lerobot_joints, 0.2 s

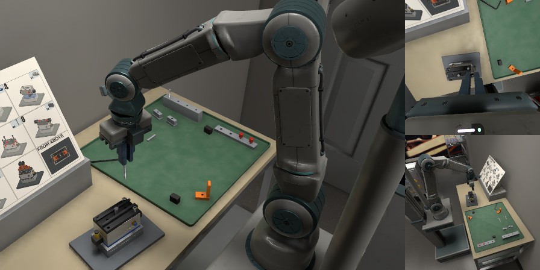R joints -10 7 7 119 -4 51 30, 448 105 232, 7 -2 -100, -18 -98 1, 9. Torso joints 505. Base. Camera -101 662 922, 41 -67 -62, -81 -58 8
{"j1.pos": -10.1, "j2.pos": 6.8, "j3.pos": 6.9, "j4.pos": 118.9, "j5.pos": -4.3, "j6.pos": 50.9, "j7.pos": 30.1, "grip.pos": 8, "t1.pos": 505.0, "forward.pos": 0.0, "left.pos": 0.0, "turn_left.pos": 0.0}

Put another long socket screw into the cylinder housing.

{"j1.pos": -15.7, "j2.pos": 6.7, "j3.pos": 10.5, "j4.pos": 119.4, "j5.pos": -4.7, "j6.pos": 51.0, "j7.pos": 38.7, "grip.pos": 0, "t1.pos": 505.0, "forward.pos": -0.1, "left.pos": 0.1, "turn_left.pos": 0.0}
